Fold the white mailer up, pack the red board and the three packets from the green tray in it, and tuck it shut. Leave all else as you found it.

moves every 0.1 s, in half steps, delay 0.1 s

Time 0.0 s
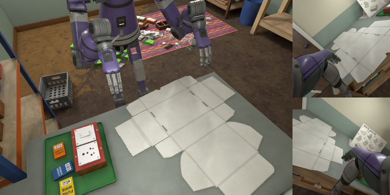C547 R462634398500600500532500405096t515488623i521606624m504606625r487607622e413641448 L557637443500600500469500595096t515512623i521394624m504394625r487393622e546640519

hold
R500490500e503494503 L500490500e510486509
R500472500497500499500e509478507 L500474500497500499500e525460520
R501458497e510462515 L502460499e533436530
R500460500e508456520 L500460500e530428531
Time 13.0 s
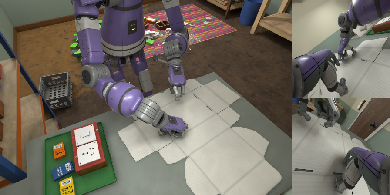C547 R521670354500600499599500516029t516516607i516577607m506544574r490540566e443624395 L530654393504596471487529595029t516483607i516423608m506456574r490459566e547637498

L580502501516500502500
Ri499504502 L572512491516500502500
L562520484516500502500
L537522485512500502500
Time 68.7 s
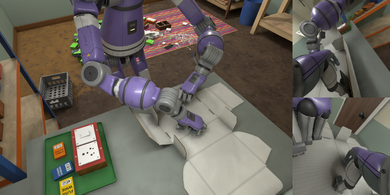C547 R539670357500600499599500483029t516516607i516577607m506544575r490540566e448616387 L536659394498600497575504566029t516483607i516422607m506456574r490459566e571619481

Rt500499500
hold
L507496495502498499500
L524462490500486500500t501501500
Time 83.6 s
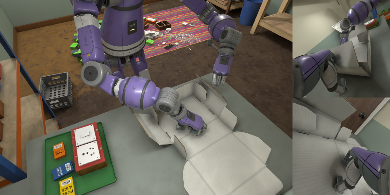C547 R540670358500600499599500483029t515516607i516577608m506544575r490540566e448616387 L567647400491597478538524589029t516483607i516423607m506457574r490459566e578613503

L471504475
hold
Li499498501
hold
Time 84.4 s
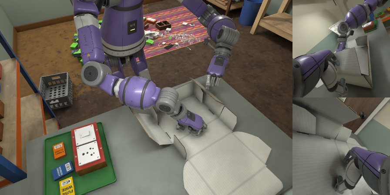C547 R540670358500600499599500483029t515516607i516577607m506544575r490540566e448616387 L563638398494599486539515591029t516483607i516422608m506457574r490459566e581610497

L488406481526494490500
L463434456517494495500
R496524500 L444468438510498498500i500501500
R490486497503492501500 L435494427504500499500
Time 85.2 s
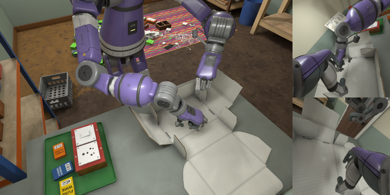C547 R536654355500600499600500497030t514516609i516579609m506544574r490540566e444609381 L544631378500600501537499593029t516483607i516422608m506457574r490459566e574608466

R471414458503460501500t502513496i502487495m500500497 L480604471498506501500
R468426446500456500500t501498498i500502500m500500501r500500501 L483612474498506501500
R464446441497452499500i499507501 L486606480
R458472431495448498500 L489568489497502499500
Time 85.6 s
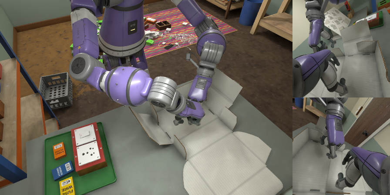C547 R529638344501600498596500528024t516520607i517574607m506544573r490540565e446598375 L540652372500600501541499591029t516483607i516422608m506457574r490459566e567614464

R454496428493448498500
R469506454496468500500
R489504483497486499500
R497504499498498501500 L501504502
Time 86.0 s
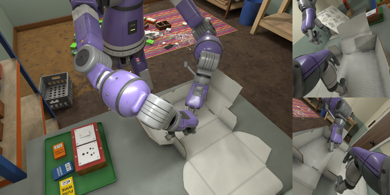C547 R523637334503600496586499551029t516517607i516577607m506544574r490540566e453591373 L539655371500600500541500591029t516483607i516422608m506457574r490459566e566616465

hold
hold
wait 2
L499502503
R499502503 L497500503
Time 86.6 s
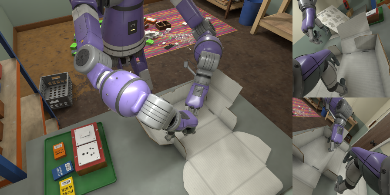C547 R523637334503600495586500551029t516517607i516577607m506544574r490540566e452591373 L539656371500600500541500591029t516483607i516422608m506457574r490459566e566616465

L497500503
R499500503
hold
hold
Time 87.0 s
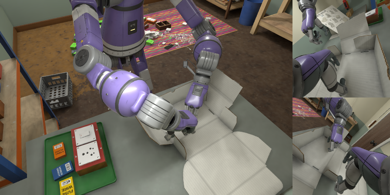C547 R523637335503600495586500551029t516517607i516577607m506544574r490540566e452591373 L539655372500600500541500591029t516483607i516422608m506457574r490459566e566616465

Ri500500501
Rt501497506i500504508m500500507
Rt502490513i502514515m499505525
Rt501480516i503523515m499529545
Rt497476511i507520510m498552543
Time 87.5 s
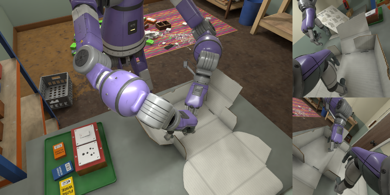C547 R523637335503600495586500551040t517511616i517587619m507545590r490540566e452591373 L539655372500600500541500591029t516483607i516422608m506457574r490459566e566616465

Rt499482504m500555526
Rt499490500m503534507
Rt500496499i502503499m502518500
Ri501503499
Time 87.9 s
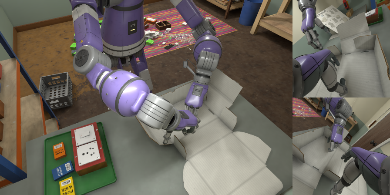C547 R523637335503600495586500551096t516489623i523603625m506601626r490540566e452591373 L539655372500600500541500591029t516483607i516422608m506457574r490459566e566616465

hold
Lt501501503i500498504m500500503
Lt502508512i500489513m499499518r500502511
Lt500517516i502479516m498480540r499495534
Lt498525513i504477511m498450546r498462554
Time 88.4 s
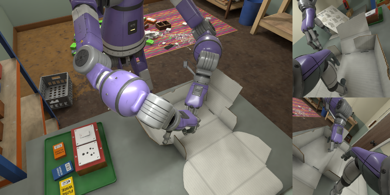C547 R523637335503600495586500551096t515488623i524606624m506606626r490540566e452591373 L539655372500600500541500591036t517488614i515415617m506458585r490461572e566616465

Lt500520505i505487504m499440532r497435544
Lt501511501m500454512r499440521
Lt500505499i502497500m500480501
Lm500493499r500488498
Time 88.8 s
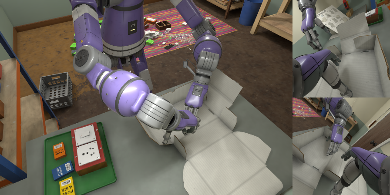C547 R523637335503600495586500551096t515488623i524606624m506606626r490540566e452591373 L539656372500600500541500591096t517510624i520397625m504401626r487405624e566616465

Rt500505501i500497501m500499500
R500506500t500512502i500489502m500493500 L498510501m500498500
R501514502t500516501i500484501m500488500 L496520500
R503518503t500514501m500489500 L494528500
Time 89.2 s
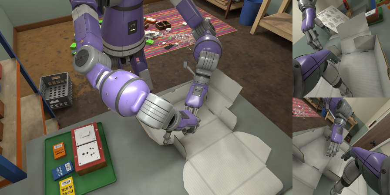C547 R523638335503600495586500551091t515495624i524599626m506603625r490540566e452592374 L538657372500600500541500591096t516512623i521396625m504393625r487393622e565617465

R503516503t500510500i500490500m500489500 L494530500
R501516504t500511500i500490500m500488500 L494532500500502500500
R501518504t500513500i500488500m500488500 L493530498
R501518504t500512500i500489500m500488500 L493524498
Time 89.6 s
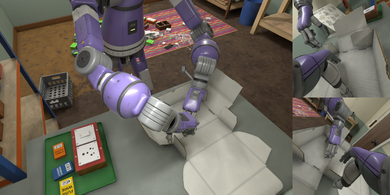C547 R523642336503600495586500551061t515510625i524584626m506587626r490540566e452594374 L537663372500600500542500591096t516512623i521396625m504393625r487393622e563619465

R501518502t500510500i500488500m500488500 L496520500
R502524499t500509500i500489500m500488500 L500516500
R502534499t500504500i500494500m500489500 L501520502
R502540499t500503500i500496500m500494500 L501522502
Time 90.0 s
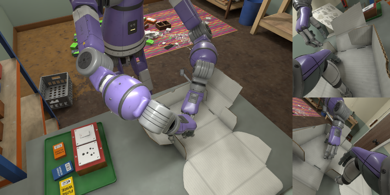C547 R523645336503600495586500551036t515521625i524571626m506575626r490540566e453595375 L536666371500600498542502591096t516512623i521396625m504394625r487393622e562619466

R501540497t500502499m500499499
R499528498t500509498i500495499m500497499r500500499
R499512498t500501500i500499500m500499500r500499500 Lm499498501
R501502497t500504499i500497499m500497499r500500499 Lt499498500m499497501
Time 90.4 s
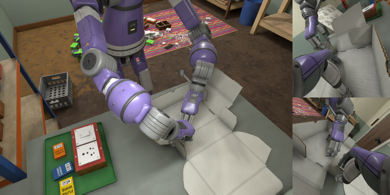C547 R523653336503600495586500551027t515526624i524567625m506569625r490540566e455597377 L536666371499600497542503591096t515514623i521396625m504395625r487393622e562620466

Rt500497501i500502501m500500501r500500501
Rt500499500i500499500 Lt499497501m499496501
Rt500502501i500496501m500496501 Lt500497501
Rt500504500i500494500m500495500
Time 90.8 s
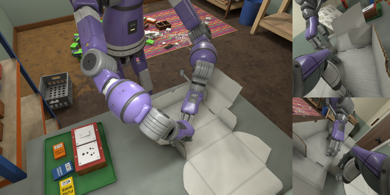C547 R523653336503600495586500551024t515527624i524566626m506567626r490540566e455597377 L536666371499600497542503591096t515514622i521396625m504395625r487393622e562620466

R502500495i500494499m500494499 Lt500497501m499496501
Rt500505500i500493500m500494500 Lt500497501
Ri500494500m500495500 Lm499495501
Rt500504500i500495500m500495500 L501520504t500496501
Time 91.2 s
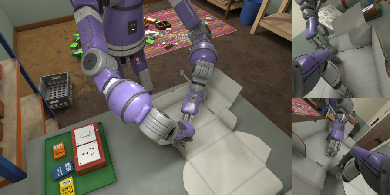C547 R524653336503600495586500551012t515532624i524558626m506560625r490540566e456597377 L536666371499600497542503591096t515513623i521396625m504395625r487393622e562620466

Rt500504500i500493500m500494500
Rt500505500m500495500 L501520502m499495501
Rt500505500m500495500
Rt500502499i499496498m500499499
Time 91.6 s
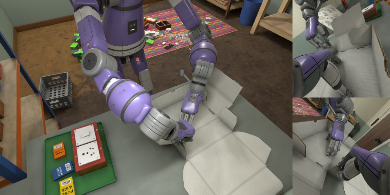C547 R524653336503600495586500551002t515536625i524552626m506554626r490540566e456597377 L536666371499600497542503591096t515512623i521396625m504394626r487393622e562620466

Rt501511496i498493497m500496497r500500498 Lm499495500
Rt502521491i497489495m499492495r500500497
Rt503527488i496488495m499490494 Lt500496501m499494500
R501500497m499492496r500500497
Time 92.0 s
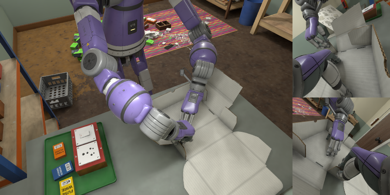C547 R524653336503600495586500551000t515536624i524549625m506550623r490540564e456597377 L536666371499600496542504591096t515512623i521396625m504394626r487393622e562620467

Rt503527488r500500497 Lt500495501
Rt503526489i498488495 Lm499494499
Ri498487495m501492496r500500497 Lt500496500
hold
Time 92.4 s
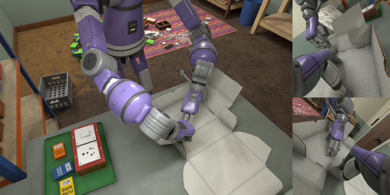C547 R524653336503600495586500551000t515537624i522549625m505550623r490540561e456597377 L536666372499600497542503591096t515512623i521396625m504394626r487393622e562620467

Ri496488495m500492496r500501497
R503500497 Lt500496501
R500500500492500497500 Lt500495501m499497500
R497500503483500489500r500501498
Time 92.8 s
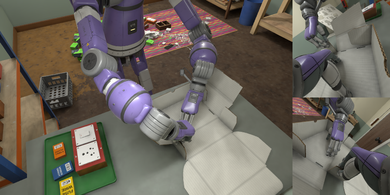C547 R524653336503600495586500551000t515538624i521550626m506550624r490541558e454598377 L536666372500600497542502591096t515512622i521396625m504392625r487393622e562620466

R494498507480500487500 Lm499498500
R493498509480500488500
R495498509483500489500e445518502
R495498509485500489500e452514504 Lm500499501
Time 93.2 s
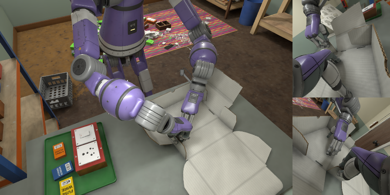C547 R523653337510598481586501551000t514538624i521550626m505550624r490542556e444603377 L536666371500600498542502591096t515512622i521396625m504391624r487393622e562620466

R494498511483500489500m500490494r500501499
R493498509483500489500 Lm500500501
R493500509484500491500 Lm499501501
R494500511483500489500
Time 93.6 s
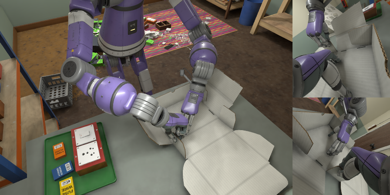C547 R522652339518593468586500550000t514538624i521550626m508550624r490543555e432607379 L536666371500600498542502591096t515511622i521396625m504391625r487393622e562620466

R491502514480500487500 Lm499502502
R488502518473500485500
R485504523469500482500 Lm499503502
R486506525469500480500i499488495m497489493 Lt501496501
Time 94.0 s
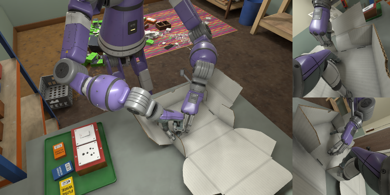C547 R521652342527584452586501550000t514538624i521550626m508550624r490543555e421611384 L536666371500600497542502591096t515511622i521396625m504392625r487393622e562620466

R486510525472500483500 Lm499503501
R486512525475498486500
R484512526490498495500i498489496m502491495 Lm499504501
R484514526509500505500i498490496m503493496
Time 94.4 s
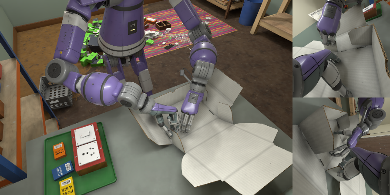C547 R518652346537569438586500551000t514537624i523550625m502549623r490543555e412614389 L536666371500600497542502591096t515511622i521396625m504392625r487393622e562620466

R484518526522500513500
R485522527528500517500m500491495 Lm499505502
R486526525531500520500
R487530522531500520500
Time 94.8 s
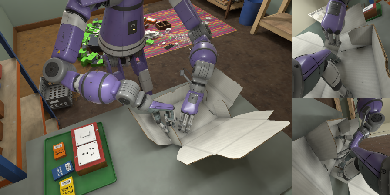C547 R515655351531580448586500550000t513537624i525549625m507549623r490543555e413612388 L536666371500600498542502591096t515511622i521396625m504392625r487393622e562620466

R488532520529500519500t506526489i496491497m497490495 Lm499506502
R491532514523500515500
R494528511t508526489
R495522509503498503500 Lm499507502
